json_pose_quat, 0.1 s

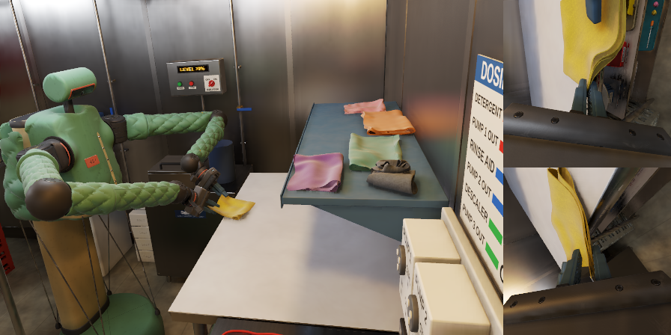R 692 -23 924, 45 65 -61, -35 -50 -79, 19. L 695 85 935, 76 -16 -63, -62 13 -78, 4. Base. Camera 1328 -1417 1646, -30 89 -34, 95 29 -8
{"right": {"position": [0.692, -0.023, 0.924], "rotation": [0.420, -0.857, 0.269, -0.128], "gripper": 0.019}, "left": {"position": [0.695, 0.085, 0.935], "rotation": [0.271, -0.571, 0.700, -0.333], "gripper": 0.004}, "base": [0.000, 0.000, 0.000]}

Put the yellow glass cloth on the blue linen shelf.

{"right": {"position": [0.691, -0.024, 0.923], "gripper": 0.015}, "left": {"gripper": 0.003}}
